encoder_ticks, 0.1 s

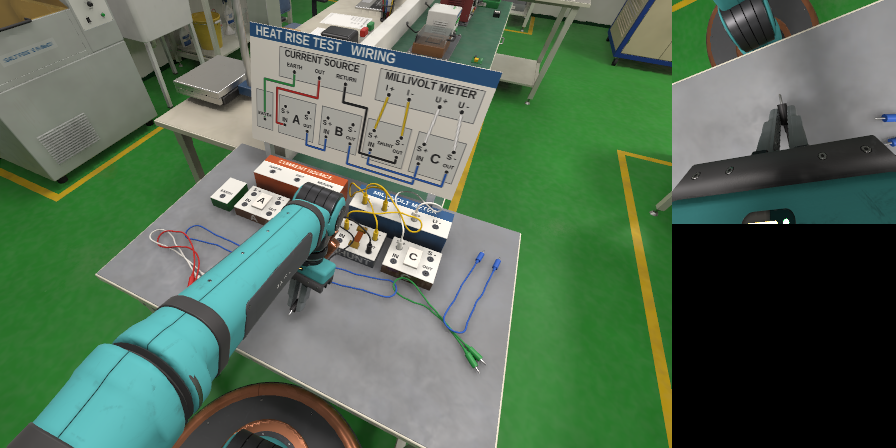R joints 9 -18 129 4 92 10, 358 -29 858, -39 13 -91, 32 95 0, 11. Camera 67 -167 1484, 64 13 -76, 21 -98 2
2147,1842,3519,2094,3100,2156,11

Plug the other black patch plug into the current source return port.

2128,1815,3487,2092,3077,2181,0
